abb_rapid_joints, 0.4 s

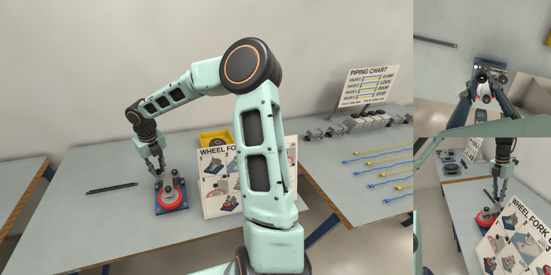R joints 14 42 54 102 -40 57 -151, 476 211 153, 0 0 -100, 46 -89 0, 26. Torso joints 452. Base. Camera 2 116 716, 73 -17 -66, -23 -97 0
MoveAbsJ [13.7,42.0,53.8,102.0,-40.0,57.1,-151.3], vmax, fine, tool0;
g_MoveTo 26.3;
Set_torso [451.6];
Set_base [0.0,0.0,0.0];

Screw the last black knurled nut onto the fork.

MoveAbsJ [13.2,42.7,53.1,102.4,-40.8,56.0,-150.7], vmax, fine, tool0;
g_MoveTo 14.5;
Set_base [-0.1,0.1,0.0];
